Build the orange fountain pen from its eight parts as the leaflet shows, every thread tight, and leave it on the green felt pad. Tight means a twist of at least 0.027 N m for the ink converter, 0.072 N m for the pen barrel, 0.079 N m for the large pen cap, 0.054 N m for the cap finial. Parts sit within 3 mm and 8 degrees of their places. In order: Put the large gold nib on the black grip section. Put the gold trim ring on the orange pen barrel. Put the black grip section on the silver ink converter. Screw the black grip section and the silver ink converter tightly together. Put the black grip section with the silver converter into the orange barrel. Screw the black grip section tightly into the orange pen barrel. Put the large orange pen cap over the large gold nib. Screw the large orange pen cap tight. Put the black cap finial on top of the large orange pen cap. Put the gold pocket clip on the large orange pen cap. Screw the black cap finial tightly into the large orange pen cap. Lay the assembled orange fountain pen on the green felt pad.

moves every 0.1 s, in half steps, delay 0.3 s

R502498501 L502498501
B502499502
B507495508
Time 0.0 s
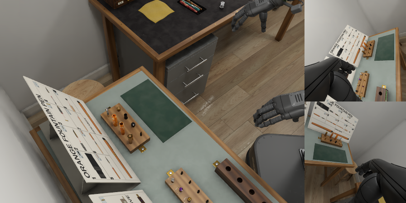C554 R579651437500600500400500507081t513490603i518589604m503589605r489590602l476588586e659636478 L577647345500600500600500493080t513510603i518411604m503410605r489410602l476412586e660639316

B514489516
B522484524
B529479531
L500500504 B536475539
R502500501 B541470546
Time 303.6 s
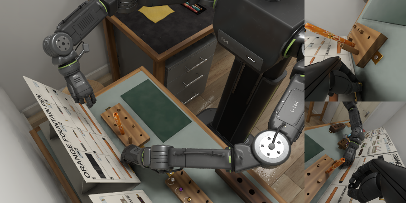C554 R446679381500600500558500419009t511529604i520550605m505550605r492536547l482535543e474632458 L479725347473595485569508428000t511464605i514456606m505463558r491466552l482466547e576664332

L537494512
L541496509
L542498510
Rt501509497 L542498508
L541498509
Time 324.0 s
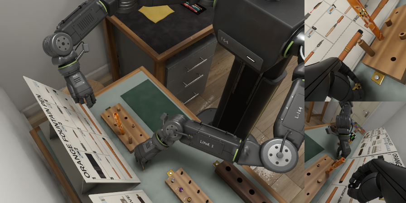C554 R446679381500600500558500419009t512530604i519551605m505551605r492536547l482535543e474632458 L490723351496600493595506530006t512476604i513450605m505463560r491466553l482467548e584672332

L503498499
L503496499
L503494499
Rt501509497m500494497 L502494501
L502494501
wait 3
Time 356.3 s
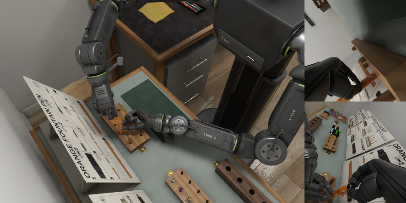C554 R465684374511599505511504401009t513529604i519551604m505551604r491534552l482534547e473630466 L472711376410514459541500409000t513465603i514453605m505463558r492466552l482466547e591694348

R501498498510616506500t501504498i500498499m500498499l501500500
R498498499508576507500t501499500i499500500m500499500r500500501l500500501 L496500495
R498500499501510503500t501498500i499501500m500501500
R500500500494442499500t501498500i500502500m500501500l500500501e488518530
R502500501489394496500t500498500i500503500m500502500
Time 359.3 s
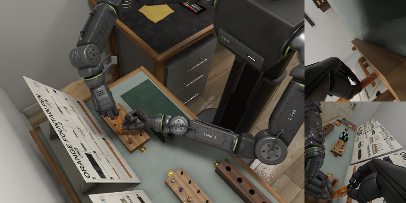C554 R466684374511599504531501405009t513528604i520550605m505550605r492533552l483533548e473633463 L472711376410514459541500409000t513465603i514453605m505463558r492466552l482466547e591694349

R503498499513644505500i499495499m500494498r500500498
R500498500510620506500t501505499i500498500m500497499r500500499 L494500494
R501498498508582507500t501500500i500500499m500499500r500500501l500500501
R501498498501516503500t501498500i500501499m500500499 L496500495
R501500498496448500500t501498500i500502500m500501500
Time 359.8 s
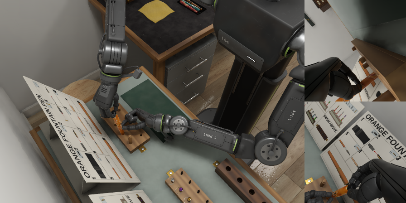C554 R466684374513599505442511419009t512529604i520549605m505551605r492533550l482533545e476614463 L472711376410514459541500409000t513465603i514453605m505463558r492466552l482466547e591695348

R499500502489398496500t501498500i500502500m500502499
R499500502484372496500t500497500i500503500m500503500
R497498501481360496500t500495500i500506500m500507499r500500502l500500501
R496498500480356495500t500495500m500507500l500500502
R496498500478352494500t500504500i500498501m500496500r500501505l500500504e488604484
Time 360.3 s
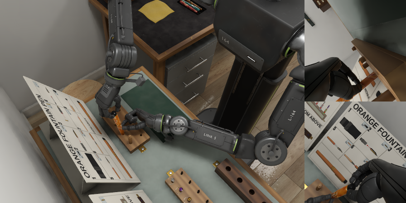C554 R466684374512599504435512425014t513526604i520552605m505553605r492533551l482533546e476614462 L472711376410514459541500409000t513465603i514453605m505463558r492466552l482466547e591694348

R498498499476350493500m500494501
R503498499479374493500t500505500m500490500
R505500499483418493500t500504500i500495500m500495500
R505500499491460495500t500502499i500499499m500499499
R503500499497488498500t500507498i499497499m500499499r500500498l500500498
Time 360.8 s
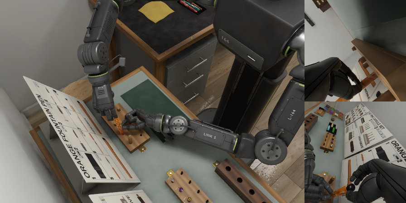C554 R465684374510599506524503403016t513525604i520554605m505554605r492534555l482533550e473632464 L472711376410515459541500409000t513465603i514453605m505463558r492466552l482466547e591694349

R502500501503522499500t501512496i499496498m499496497l501500498e496490516
R502500501509566500500t500508498i499497499m500497499r500500497
R500500500514606503500i500496499m500496499l501500498e494440559
R502500501516630504500t501508498r500500498
R503500499514640503500t501509497m500496498r500500498l500500498
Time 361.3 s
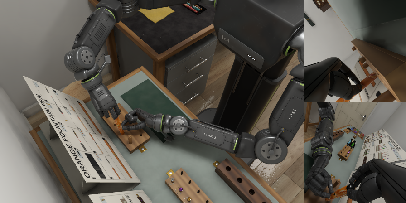C554 R466684374511599503554496416010t513528604i519551605m505551605r492534554l482533549e474637459 L472711376410514459541500409000t513465603i514453605m505463558r492466552l482466547e591694349

R504500500512642502500t501511497i499496499m499496498r500500498l500500498
R504500500512642502500r500500498
R503500499513642505500t502512496i499495498m500495498r499500498l500500498e525430443 L494500494
R499498497512622507500t501505498i500497499m500497499r500500499l500500499
R499498497508586507500t500499500i500499500m501499500r500500501l500500501
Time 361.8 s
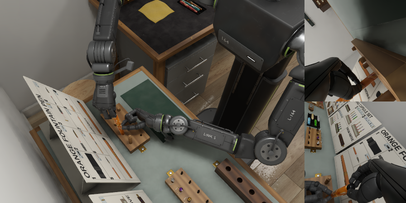C554 R466684374512599505477508403009t512528604i520550605m505550605r492534551l483533546e474622466 L472711376410514459541500409000t513465603i514453605m505463558r492466552l482466547e591695348

R499498497502524504500t500498500i500501500m500500499 L496500495
R500500500496456500500t500498500i500502500m500501500
R500500500490402497500t501498500i500502500m500502500
R499500502484372496500t501497500i500503500m500503500
R497498501481360496500t501495500i500505500m500506500r500500502l500500501
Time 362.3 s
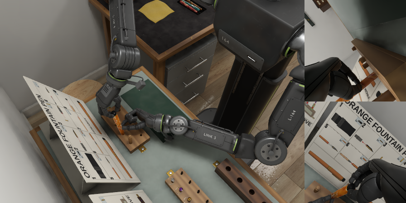C554 R466684374512599503420512441011t511527604i520551605m505552605r492534551l482533546e478612458 L472711376410514459541500409000t513465603i514453605m505463558r492466552l482466547e591694348

R497498501477356496500t500495501i500505500m500506500l500500502
R496498500478354494500t500504501i500496501m500496501r500500504l500500504e489600487
R498498499476352493500t500504500i500496500m500496500
R501498498479370493500t500506500i499495500m500495500
R504498498483412493500i499497500m500496500
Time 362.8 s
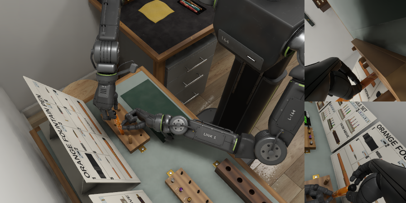C554 R466684374511599506483508402022t512523604i520556605m505558605r492534553l482533547e473624467 L472711376410515459541500409000t513465603i514453605m505463558r492466552l482466547e591694348

R503498499491456495500t500505499i499497499m500497499l500500499
R503498499497488498500t501509497i499495498m500496498r500500498l500500498
R502500501503520499500t501511496i499495498m500496498e497490514
R502500501508562502500r500500497l501500498
R502498501512602502500t501511497i500495499l501500498
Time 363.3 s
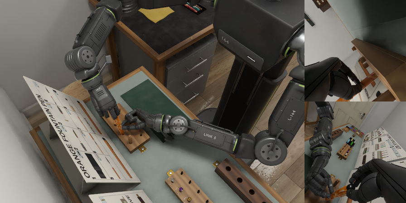C554 R466684374511599503555496417012t513527605i520551606m505551605r492534555l482533550e474637458 L472711376410514459541500409000t513465603i514453605m505463558r492466552l482466547e591694348

R503498499514628503500i499494498m500495498r500500498e498420552
R503498499514638503500t501512496r500500498l500500498
R504498498514640503500i499494498m499494498r500500498l500500498
R504498498514642503500r500500498 L495500493
R501498498513644505500e533410438
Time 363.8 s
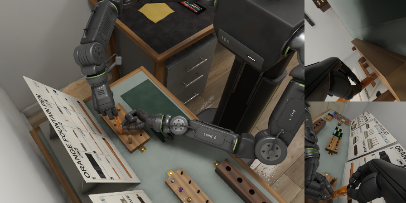C554 R466684374511599505517503401009t513529604i520550605m506551605r492534552l483533547e473631465 L472711376410514459541500409000t513465603i514453605m505463558r492466552l482466547e591694348

R500498500512626507500t501507498i499497499m500497499
R498498499508590507500t501500500i499500500m501499500r500500501 L496500495
R498498499502532504500t500498500i500501500m501501500l500500501
R500498500496462500500t500498500i500501500m500501500e493512521
R502500501490406497500t500498500i500502500m500502500
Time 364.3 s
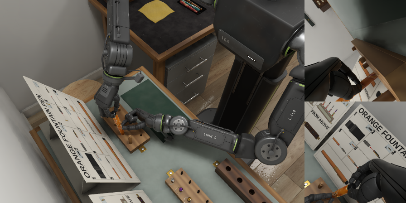C554 R466684374513599504431512428009t512529604i520549605m505551605r492534550l483533545e477612460 L472711376410514459541500409000t513465603i514453605m505463558r492466552l482466547e591694348

R501500503484374496500t500497500i500503500m500503500
R497498501481362496500t501494501i500507500m500506500r500500501l500500501e468602556 L494500494
R496498500479356497500t501495500i500506500m500506499r500500502l500500502
R496498500478354494500t501496500m500504500l500500503 L496500495
R497500501478350494500m500501500
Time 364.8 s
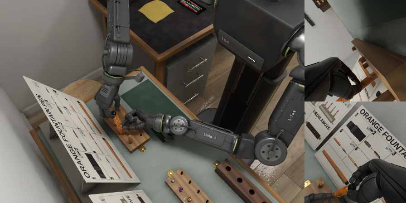C554 R467684374513599505447511416015t512526604i520552605m505554605r492534551l482533546e476615463 L472711376410514459541500409000t513465603i514453605m505463558r492466552l482466547e591695348

R500500500477366492500r499500502e505572431
R504498498482406492500m500499500l500500501
R504498498490448494500l500500501
Rr500500501
hold
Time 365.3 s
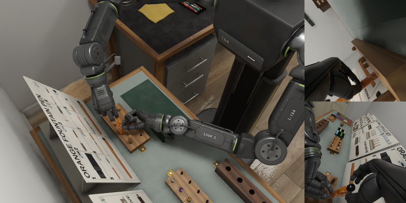C554 R465684374510599505538501408026t513521604i520558605m505559605r492534553l482533549e473635462 L472711376410515459541500409000t513465603i514453605m505463558r492466552l482466547e591694348

Rr500500501
hold
Rt500504500i500496500m500496500
R502500501500502500500t500509500i500491500m500490500
R499500502t500503500i500499500m500499500
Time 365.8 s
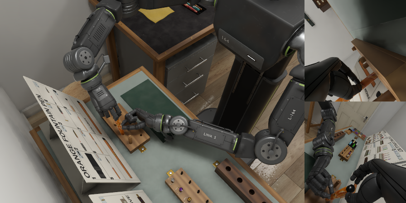C554 R466684374512599503558496419026t513520604i520558605m505559605r491534555l482533550e474637457 L472711376410514459541500409000t513465603i514453605m505463558r492466552l482466547e591694349

R499500502500504500500t501507498i500497499m500497499r500500498l500500499
R500500500500504500500t501510497i499497499m500497498l500500498
R500500500500506500500t501511497i499495499r500500497l501500498
R502500501502520501500t501510497i499496499m500496498l501500498
R500500500508558502500t501510497i500495499m500495499r500500498l501500498e492474542 Le495500501
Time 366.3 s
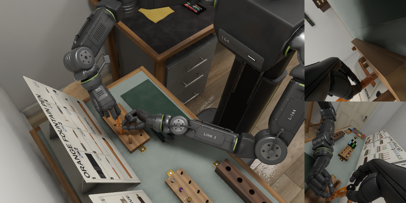C554 R466684374512599503557496418014t513527604i520553605m505554605r491534555l482533549e474637458 L472711376410514459541500409000t513465603i514453605m505463558r492466552l482466547e591694349

R500500500512598502500r500500498
R503500499514626503500r500500498l500500498e499420555
R503500499514638503500t501511497m499495498r500500498l500500498
R505500499514640503500r500500498
R503500499514642503500e524404470
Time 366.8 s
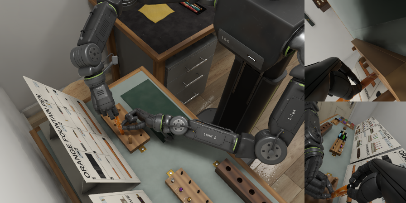C554 R465684374511599504527501404009t513529603i520551605m506551605r492533551l483533546e473633463 L472711376410514459541500409000t513465603i514453605m505463558r492466552l482466547e591694349

R501500498514642503500i499495498r500501498l500501498 L494500494
R499500497511630504500t501506498i499497499m500497499r500500499l500500499
R499498497509594505500t500501500i500499500m500499500r500500501l500500501
R499498497502538504500t500499500i500501500m500501500 L496500495
R500500500496468500500t500498500i500502500r500500501l500500501
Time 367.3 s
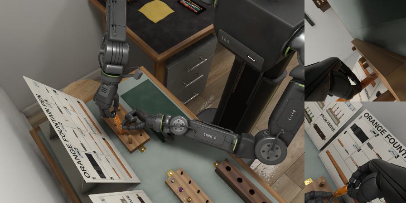C554 R466684374513599505439512421009t513530604i520551605m505551604r492534549l482534544e476615463 L472711376410514459541500409000t513465603i514453605m505463558r492466552l482466547e591695349

R500502500489412499500t501498500i500502500m500502500 L494500494
R499502502486378497500t501497500i500503500m500503500
R497500501481362496500t500495500i500505500m500506500r500500502l500500501
R496498500479356497500t500495500i500505500m501506500r500500503l501499502 L496500495
R496498500477354496500t500503501i500496501m501497501r500500505l501499505
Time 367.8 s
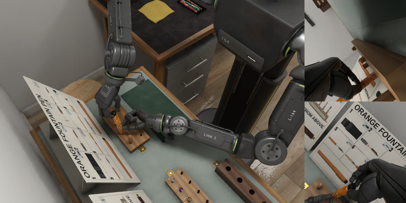C554 R466685374513599504438511423014t513527604i520553605m505553605r492533550l482533545e477614461 L472711376410514459541500409000t513465603i514453605m505463558r492466552l482466547e591695348

R497498498476352493500t500504501i500496501e497594457
R500498500477362492500i500495500m500493500
R503498499482402492500t500505500i500495500m500494500
R505498499489448496500t500505499i499496499m500498499
R504498500495482497500t500509497i499494498m500497498r500501499l500501499
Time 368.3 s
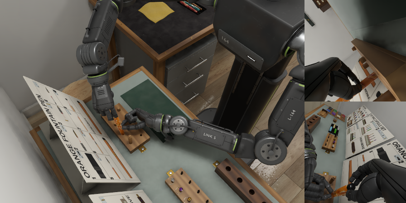C554 R465685374511599505527502404015t513526605i520553606m506554606r492533555l483532550e473631465 L472711376410515459541500409000t513465603i514453605m505463558r492466552l482466547e591695348

R503498499500512500500t501513495i498493497m499495497r500500497l500500498
R500498500506554501500t501513495 L494500494
R500498500512594502500t501514495i499493498m500494498r500500498l501500498e493450556
R502498501516624504500t501512496i499494498m500495498r500500498l501500498 L496500495
R503498499516636504500t501513496i499493498r500500498
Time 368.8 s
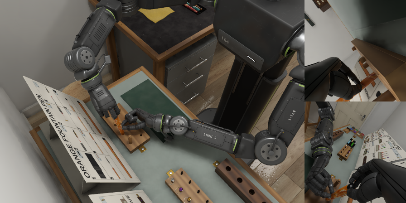C554 R466685374512599503553496415009t513528604i520550605m505551605r492534553l482533549e474637459 L472711376410514459541500409000t513465603i514453605m505463558r492466552l482466547e591695348

R504498498514640503500r500500498l500500498
R504498498512642502500r500500498l500500498
R503498499514644503500r500500498e525424452
R500498500513632505500t502509498i499496499m500496499 L494500494
R498496499509598505500t501502500i500499500m500499500r500500501l500500501
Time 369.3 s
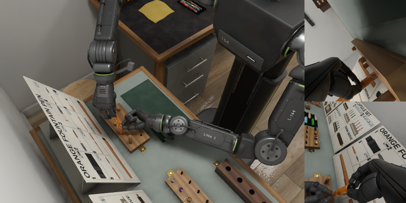C554 R466685374512599505474508404009t512528604i520549605m505550605r492533550l483533546e474623466 L472711376410514459541500409000t513465603i514453605m505463558r492466552l482466547e591695348

R498498499504546505500t501499500i500501500m500500499 L496500495
R501500498496474500500t501498500i500501500m500501500
R501500498489416499500t501498499i500502499m500501499
R500500500486380497500t500497500i500503500m500502500
R499498502481364496500t500494500i500507500m500507500r500500501l500500501 L494500494
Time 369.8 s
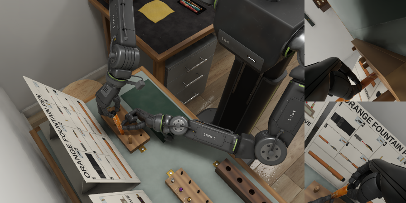C554 R466684374513599503420512441011t512527605i520550606m505552605r492533550l482533546e478612458 L472711376410514459541500409000t513465603i514453605m505463558r492466552l482466547e591695348

R497498501479358497500t500494500i500507500m500508500r500500503l500500502
R496498500477354496500t501504500i500496500m500497500r500500505l500500504e486600497 L497500494
R496498500478352494500i500495500m500495500
R498498499477360492500m500490500
R504498498482398492500t500505500i500496500m500495500
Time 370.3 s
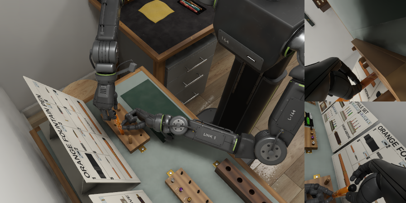C554 R466685374512599505487507401024t512521604i520557605m505559605r492533552l482533547e474623467 L472711376410515459541500409000t513465603i514453605m505463558r492466552l482466547e591695348

R505498499487444495500t500501500i500499500m500499500
R505498499495480497500t500506498i499497499m500500499r500501499l500500499
R503500499500508500500t501511496i499495498m500498498r500500498l500500498 L494500494
R502500501506548501500t501513495i499494497m500495497r500500497e495476534
R500500500512590502500t501508498i499496499m500497499l501500498 L496500495
